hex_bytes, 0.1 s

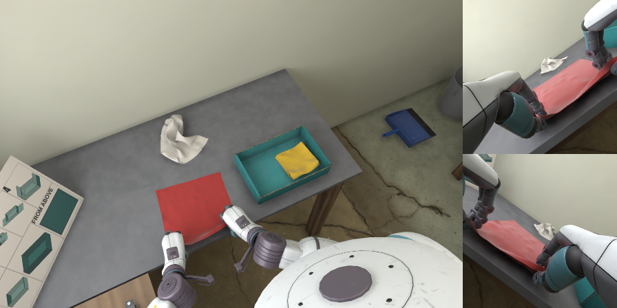R -51 1237 472, -21 93 31, -51 -38 77, 0, tips 22 50 153, 30 70 155, 6 67 154. L -225 1238 394, -12 93 35, 28 37 -89, 0, tips 21 -49 153, 30 -67 155, 6 -66 154. Base. Camera 2007, -3 85 52, 100 4 0

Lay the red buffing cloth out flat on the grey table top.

8037DA7E183780B804F597FE7E87FE7FF7E47FA80481380080581E7EB7C57F9801FFF8008008008007D97FD800800800800800800
